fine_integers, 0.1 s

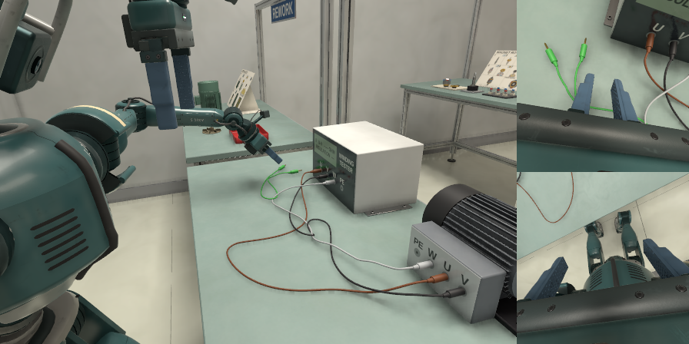R 288 5 392, 0 0 -100, 0 -100 0, 110. L 447 629 88, 63 19 -75, 28 -96 0, 26. Base. Camera 391 -424 469, -1 93 -38, 100 -2 -6
28826,499,39201,-31415,-3,5,11000,44701,62941,8805,-28201,-4037,-10659,2640,0,0,0

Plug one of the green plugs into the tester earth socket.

28828,495,39199,-31419,-4,11,11000,46627,65363,7004,-28039,-4129,-10889,2639,5,5,-2
